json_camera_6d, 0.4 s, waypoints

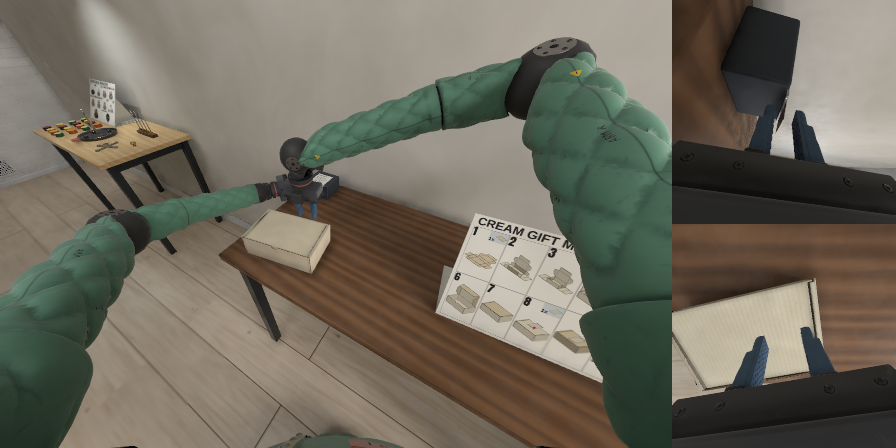R -94 -34 731, 3 68 73, 94 23 -26, 40. L -142 -182 1024, 94 -23 25, 0 -74 -67, 22. Base. Head 0 41. Camera 625, 0 -74 -67
{"right": {"position": [-0.094, -0.034, 0.731], "rotation": [0.349, -0.691, 0.633, 0.937, 0.234, -0.261], "gripper": 0.040}, "left": {"position": [-0.142, -0.182, 1.024], "rotation": [-0.342, -0.628, 0.699, 0.000, -0.744, -0.668], "gripper": 0.022}, "base": [0.000, 0.000, 0.000], "head": [0.000, 0.721]}

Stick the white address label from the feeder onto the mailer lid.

{"right": {"position": [-0.094, -0.034, 0.731], "rotation": [0.349, -0.691, 0.633, 0.937, 0.234, -0.261], "gripper": 0.040}, "left": {"position": [-0.138, -0.184, 1.024], "rotation": [-0.347, -0.627, 0.698, 0.004, -0.745, -0.667], "gripper": 0.025}, "base": [0.000, 0.000, 0.000], "head": [0.000, 0.721]}
